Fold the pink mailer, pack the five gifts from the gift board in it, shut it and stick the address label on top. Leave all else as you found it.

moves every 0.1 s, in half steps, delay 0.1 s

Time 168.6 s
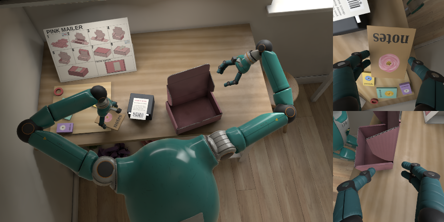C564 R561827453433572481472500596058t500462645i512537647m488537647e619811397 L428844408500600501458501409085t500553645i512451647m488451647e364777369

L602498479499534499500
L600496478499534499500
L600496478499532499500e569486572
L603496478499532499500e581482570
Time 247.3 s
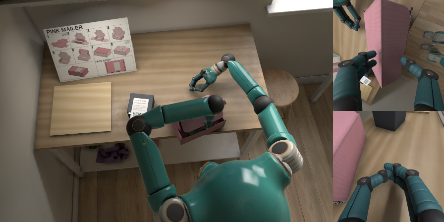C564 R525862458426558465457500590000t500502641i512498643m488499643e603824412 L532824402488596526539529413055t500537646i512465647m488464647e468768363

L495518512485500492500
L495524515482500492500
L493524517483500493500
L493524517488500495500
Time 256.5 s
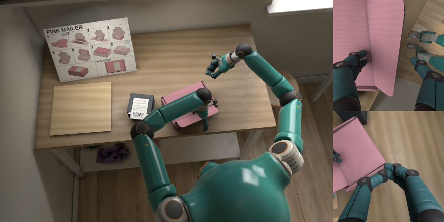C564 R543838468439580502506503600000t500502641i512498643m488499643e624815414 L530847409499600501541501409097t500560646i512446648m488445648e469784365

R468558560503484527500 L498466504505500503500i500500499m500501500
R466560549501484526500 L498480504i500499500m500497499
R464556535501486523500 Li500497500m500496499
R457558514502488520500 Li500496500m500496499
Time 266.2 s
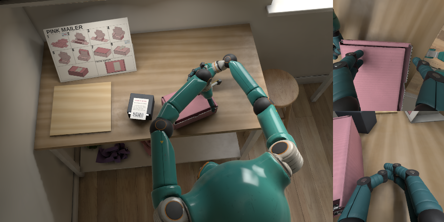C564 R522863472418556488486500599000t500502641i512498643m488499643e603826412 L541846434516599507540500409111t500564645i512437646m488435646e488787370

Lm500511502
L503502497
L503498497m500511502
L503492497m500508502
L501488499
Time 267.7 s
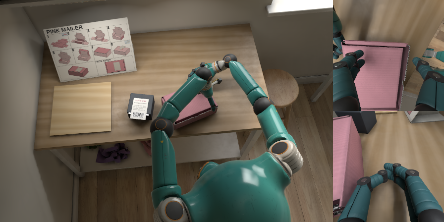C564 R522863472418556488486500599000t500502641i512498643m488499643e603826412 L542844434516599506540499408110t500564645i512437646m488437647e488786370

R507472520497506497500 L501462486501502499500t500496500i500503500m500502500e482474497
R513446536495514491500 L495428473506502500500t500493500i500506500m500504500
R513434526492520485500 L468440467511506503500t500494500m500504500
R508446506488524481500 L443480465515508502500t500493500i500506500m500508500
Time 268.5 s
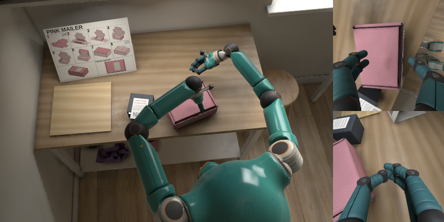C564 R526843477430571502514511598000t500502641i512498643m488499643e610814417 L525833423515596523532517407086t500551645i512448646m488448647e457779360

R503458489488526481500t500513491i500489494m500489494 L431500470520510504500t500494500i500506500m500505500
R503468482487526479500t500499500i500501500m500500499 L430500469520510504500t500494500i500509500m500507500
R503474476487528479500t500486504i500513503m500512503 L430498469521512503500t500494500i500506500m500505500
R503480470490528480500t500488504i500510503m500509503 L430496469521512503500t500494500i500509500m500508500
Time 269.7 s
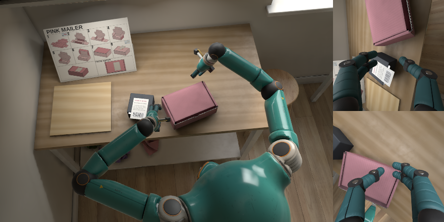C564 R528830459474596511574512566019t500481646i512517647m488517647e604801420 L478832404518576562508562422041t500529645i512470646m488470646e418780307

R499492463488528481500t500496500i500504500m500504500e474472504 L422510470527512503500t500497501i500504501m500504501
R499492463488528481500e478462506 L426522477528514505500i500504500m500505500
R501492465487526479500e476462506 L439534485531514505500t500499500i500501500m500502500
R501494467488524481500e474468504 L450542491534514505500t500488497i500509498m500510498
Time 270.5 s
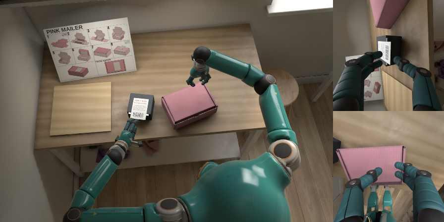C564 R529828447499600503592499540027t500477646i512522647m488522647e597792422 L453845398530544585489590457023t500520644i512479646m488480646e416791283

L497528527513504502500
R500500500 L499508511
Lm500499500
hold
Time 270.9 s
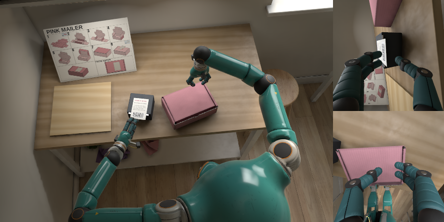C564 R529828447499600503592499540027t500477646i512522647m488522647e597792422 L452850402532537587486593465029t500524645i512478647m488478647e416798285

hold
hold
hold
L500498503
hold
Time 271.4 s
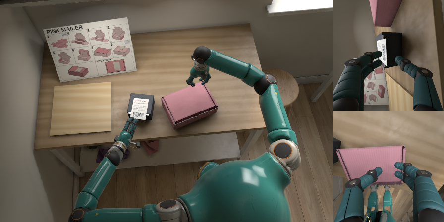C564 R529828447499600503591499540027t500477646i512522647m488522647e597792422 L452850403532538587487593465030t500524645i512477647m488477647e416798285

hold
hold
L507504517
L513506536
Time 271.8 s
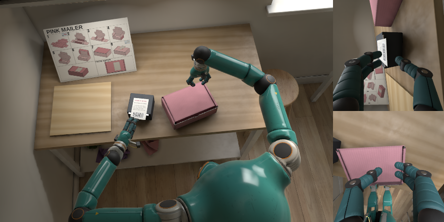C564 R529828447499600503591499540027t500477646i512522647m488522647e597792422 L453850404532537587487593465030t500524645i512477647m488477647e417799287

L514508543500502500500
L512508540
L507506526
hold
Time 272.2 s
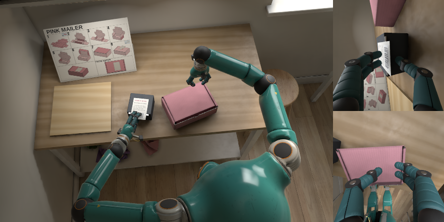C564 R529828447499600503591499540027t500477646i512522647m488522647e597792422 L455851412533537587486593465030t500524645i512477647m488477647e417801295

hold
Lt500496500i500504500m500504500
Lt500495500i500505500m500505500
Lt500495500i500505500m500505500
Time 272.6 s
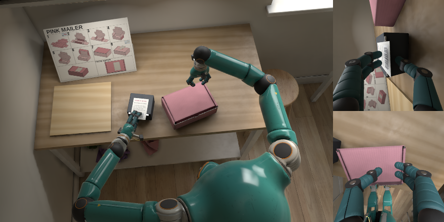C564 R529828447499600503591500540027t500477646i512522647m488522647e597792422 L455851412533537587486593465024t500521645i512480647m488480647e417801295

Lt500495500i500505500m500505500
Lt500495500i500505500m500505500
Lt500495500i500505500m500505500
Lt500495500i500505500m500505500
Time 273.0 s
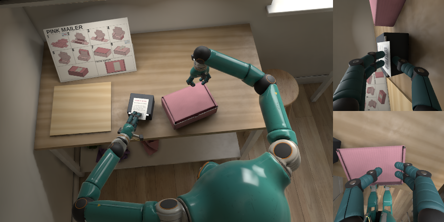C564 R529828447499600503591500540027t500477646i512522647m488522647e597792422 L455851412533537587486593465013t500515645i512486647m488485647e417801295

Lt500495500i500505500m500505500
Lt500495500i500505500m500505500
Lt500495500i500505500m500505500
L500500500t500495500i500501500m500501500
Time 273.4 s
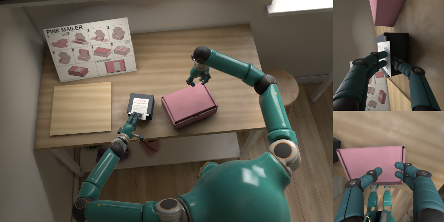C564 R529828447499600503591500540027t500477646i512522647m488522647e597792422 L455851412533537587486593465002t500509645i512490647m488490647e417801295

Lt500499500i500502499m500502499
Lt500492495i500508496m500508496
Lt500481488i500518491m500518491
Lt500472480i500526486m500526486
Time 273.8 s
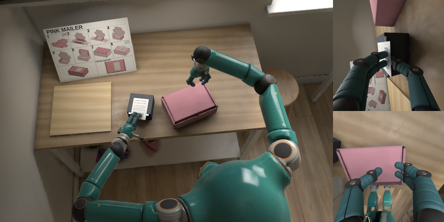C564 R529828447499600503591500540027t500477646i512522647m488522647e597792422 L456851413533537587486593466000t500505644i512492646m488492646e417801295

Lt500474482
hold
Lt500475483
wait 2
L498508489
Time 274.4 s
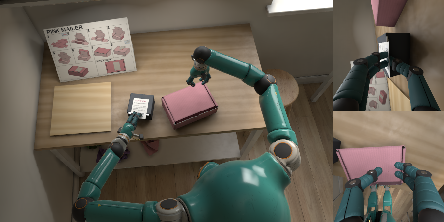C564 R529828447499600503591500540027t500477646i512522647m488522647e597792422 L456850413533537587487593466000t500505643i512492646m488493646e417801295

L496512480
L495518467
L493522456
L493528450
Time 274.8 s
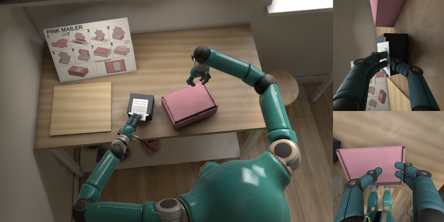C564 R529828447499600503591500540027t500477646i512522647m488522647e597792422 L455852408533536587487593467000t500504643i512491647m488491647e417802290

L493530450
L495518470i500524487m500523487
Lt500475483i500520489m500520489
Li500521488
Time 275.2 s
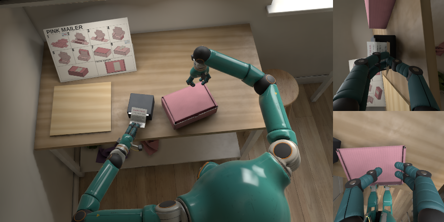C564 R529828447499600503591500540027t500477646i512522647m488522647e597792422 L454856401533537587487593465000t500503642i512494646m488494645e417804284

hold
hold
hold
L499502499
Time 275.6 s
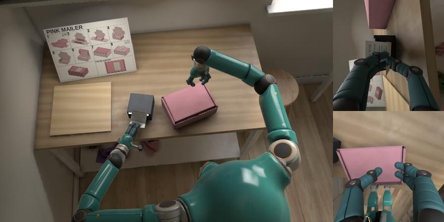C564 R529828447499600503591499540027t500477646i512522647m488522647e597792422 L454856401533537587486593465000t500503642i512493646m488493646e417803284

hold
hold
hold
L499476463500498500500
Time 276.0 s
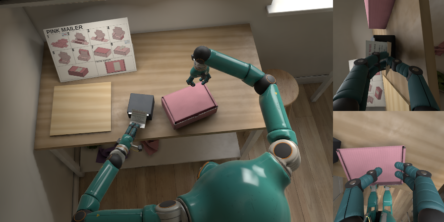C564 R529828447499600503591499540027t500477646i512522647m488522647e597792422 L454856401533537587486593465000t500503642i512493646m488493646e417803284

L504448435500496500500
L534434459500490500500
L564432502500484500500
L575434527500482500500e511566525
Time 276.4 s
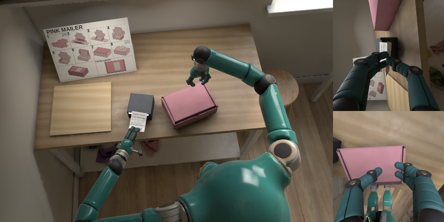C564 R529827447499600503591500540027t500477646i512522647m488522647e597792422 L459845393528538588488593464000t500503642i512493646m488493646e419805274

L576436534500480500500
L581438537501480499500
L583446539501480499500
L587458541500480500500
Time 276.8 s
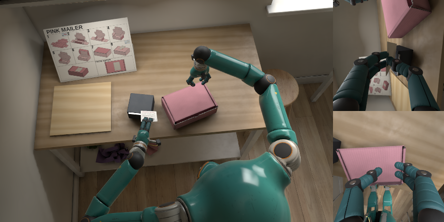C564 R529828447499600503591499540027t500477646i512522647m488522647e597792422 L478830402513537592495593463000t500503642i512493646m488493646e424822291

L591470545499480501500e564564644
L593484548499480501500e581554645
L593492551500480500500e595544637
L595496552500480500500e605532624
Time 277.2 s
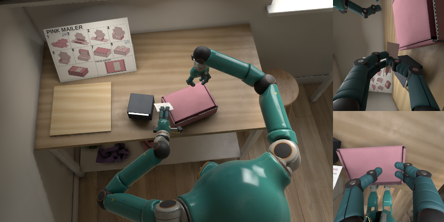C564 R529828447499600503591499540027t500477646i512522647m488522647e597792422 L495825411501537593499593463000t500503642i512493646m488493646e441834322

L593496551500480500500e611516610
L593498551500480500500e612506596
L591510548500482500500e607502576
L566540535500488500500e576512534
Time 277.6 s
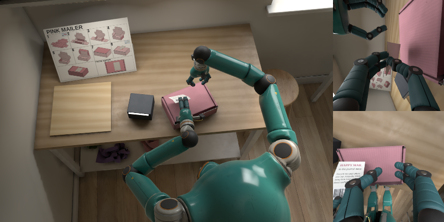C564 R529828447499600503591499540027t500477646i512522647m488522647e597792422 L515825422487537592505593463000t500503642i512493646m488493646e465836343

L536568519500494500500e538524498
L514554506
L501518501500500500500
hold
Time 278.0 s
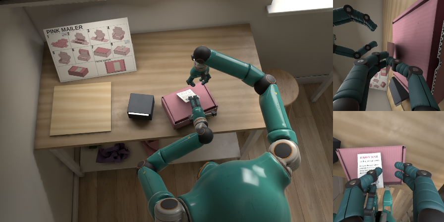C564 R529828447499600503591499540027t500477646i512522647m488522647e597792422 L523835426483537591507593463000t500503642i512493646m488493646e470840343

hold
R471514491e482492497 L500520494
R442528482e459494496 L502540490499500499500
R433538479e451506493 L501542489489500497500
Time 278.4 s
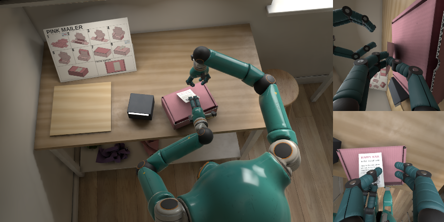C564 R525830446499600503591500540027t500477646i512522647m488522647e592791421 L523838425482538591507593463000t500503642i512493646m488493646e470841341

R445548480 L502534490480500496500
R465556488 L503516495485500498500
R488568495
R499554499
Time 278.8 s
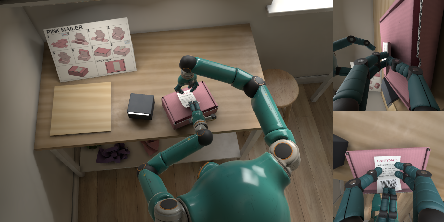C564 R515841442500600503591499540027t500477646i512522647m488522647e586797420 L523844423483547587509588454000t500503642i512493646m488493646e471842340

R499532499
R500522500
R501526501
R504526502t500497501
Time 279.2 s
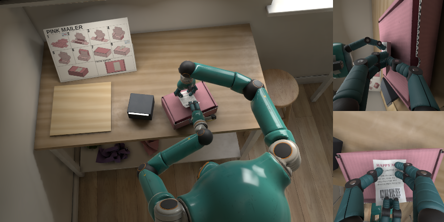C564 R514846442498600503591500541026t500479644i512522647m488522647e586799419 L523843423483547587509588454000t500503642i512492646m488493646e471842340

R504526502499500499500
Rt500497502
Rt500496502i500501500
Rm500501501 Lt500481487i500518491m500517491
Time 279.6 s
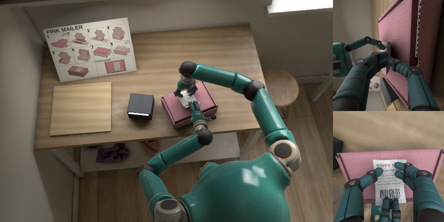C564 R514847442498600503591501541026t500479644i512521646m488522646e587799419 L523844423483547587509588454000t500503642i512492646m488493646e470842340

Lt500493497i500506498m500506498
Rt500495503i500501501 Lt500501500i500499500m500499500
Lt500502500i500498500m500498500
Lt500503500i500497500m500497500
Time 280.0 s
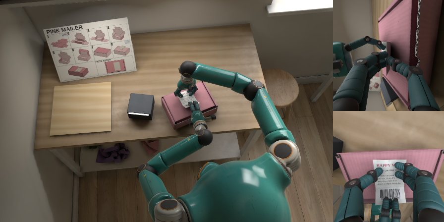C564 R514847442498600503591501541026t500479645i512522646m488522646e587799419 L523844423483547587509588454000t500504642i512490647m488491647e470842340

Lt500504500i500497500m500496500
Rt500494502 Lt500510502i500495500m500494500
Ri500502501 Lt500513503m500495500
Rt500493502 Lt500513503
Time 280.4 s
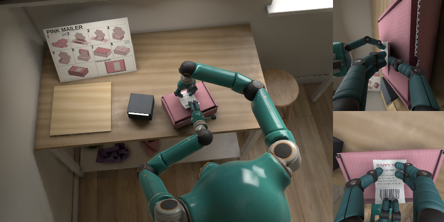C564 R514847442497600503591501541026t500478645i512521646m488522646e587799419 L523844423483547587509588454007t500511643i512486647m488487647e470842340

Rt500493503m500502502 Lt500510502m500498500
Lt500509502
Rt500493503 L501498499t500507502
Rt500492502 L502496496
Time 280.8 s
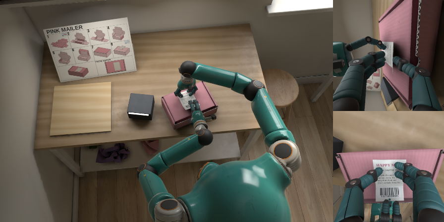C564 R514846442497600503591501541026t500478646i512522647m488521647e587799419 L523843423483547587509588454018t500520645i512484647m488484647e471842340

Ri500502501 L502494490t500502501
Rm500503501 L504494483t500499500
Ri500503501 L506494476t500496499
Rt500493502 L506492471t500494498
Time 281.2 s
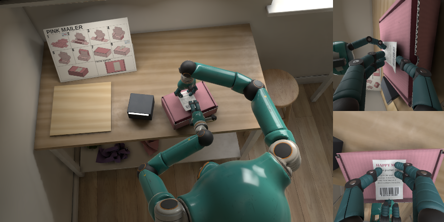C564 R515846442498600503591501541028t500476646i512522647m488521646e587799419 L523842421483547587508588454024t500525648i512484647m488484647e471843340

Rm500504501 L502486460t500493498
L493478447t500492497e485502489
L463470450e464496484
Rt500496502m500505502 L441466464e453492480
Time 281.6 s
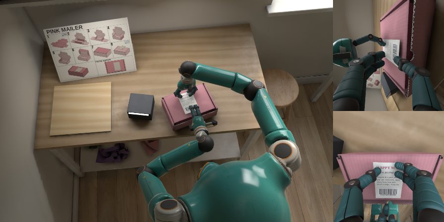C564 R514846442497600503591501541029t500475646i512521646m488521646e587799419 L522839412484546587508589454017t500518646i512484647m488484647e467843337

Rt500497502 L457478482e467494487
L483494496t500500501
Rt500497501i500503501
Rm500505502
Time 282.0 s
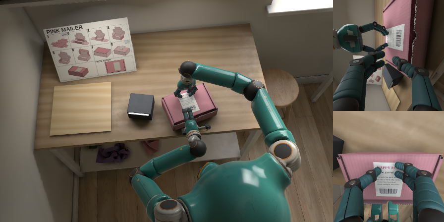C564 R514846442497600503591501541029t500475646i512522647m488521646e587799419 L515834407483547587509588454016t500517645i512484647m488484647e462842335

Rt500498501
Rm500506502
L500502506
Rt500499501 L499504508
hold
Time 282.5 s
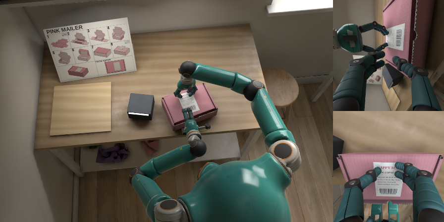C564 R514846441497600503591501541029t500475646i512522647m488521646e587799419 L515835408483547587508588454016t500517646i512484647m488484647e462842335

Rm500506502
Rt500499500i500503501
Rt500499500
R504516504t500500501m500506502 L486494502500498500500t500504500i500496500m500496500
R504498504t500501501m500507502 L456482499500492500500
R509486486500504497500 L434472495500488500500t500506500i500494500m500494500
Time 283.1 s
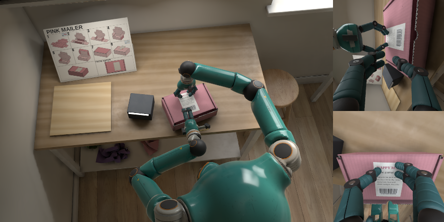C564 R514846442498600502591501541030t500475646i512523647m488522647e586799419 L512834408482547587509588454019t500519646i512483647m488483647e460842335

R519488449500506500500t500501499i500500501 L428466491500488500500t500505500i500494500m500494500
R521504436500506500500t500501499i500498499m500497499e534512502 L427466490500488500500t500505500i500494500m500494500e458478486
R514526461500504500500m500495498e521514500 L427468490500488500500t500506500i500493500m500493500
R503530489i500498499 L441474494500490500500i500495500m500495500
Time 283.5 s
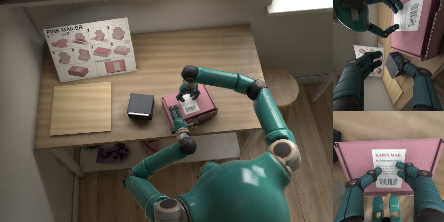C564 R518846432499600503593500537031t500477646i512523647m488526648e592801420 L496826406474547585513588455032t500525646i512476647m488476647e452838331

R500520500 L469488498
R500510500m500497500
R500494500t500501500m500500501
R505486485t500504499i500497500m500498500
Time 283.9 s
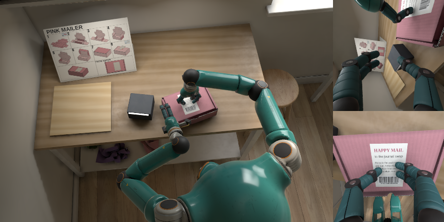C564 R518847432499600503593500537028t500477646i512522646m488523646e592801420 L490824406472547584515588455040t500529646i512472647m488472647e450837330

R518488454t500499500i500499500m500499500
R523508442t500499500
R513526467i500501500
R503530492
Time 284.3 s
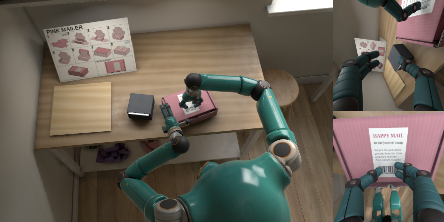C564 R521846423498600503593500537027t500477645i512521646m488522646e596803420 L490823406472547584515588456040t500529646i512472647m488472647e450837331

R500518500
hold
Ri500501501m500500501
Rt500499501
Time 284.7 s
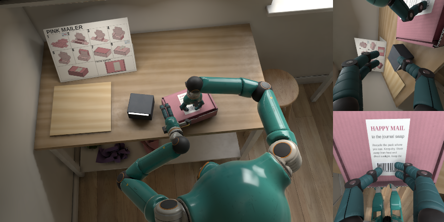C564 R521847423498600503593500537027t500478645i512521646m488522646e596803420 L490823405472547584515588456040t500529646i512472647m488472647e450837330

Ri500502501
hold
hold
Rt500498501
L500500500
Rm500500501
Ri500503502m500500502
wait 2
R500500500t500498501
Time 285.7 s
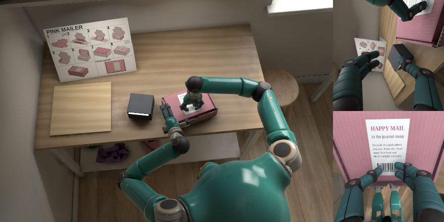C564 R521847423499600503593500537027t500477645i512521647m488522647e596803420 L491823405472547584515588456040t500529646i512472647m488472647e450837330

R500486503t500502501i500499501m500497501
R495484512t500509497i500493498m500493498
R492492521t500518493i500484495m500486495
R492500524t500504500i500495500m500496500
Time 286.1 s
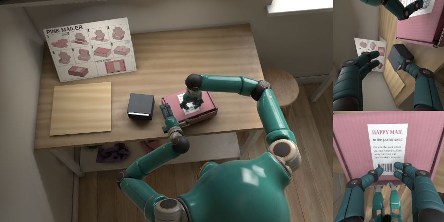C564 R521845425499600503593500537013t500485643i512515646m488515645e594802420 L490823405472547584515588456040t500529646i512472647m488472647e450837331

R490502525t500501501i500498500m500498500
R489502526t500508497i500493497m500492497
R490504522t500500501i500500501m500499500
R494516514t500508497i500493498m500493498
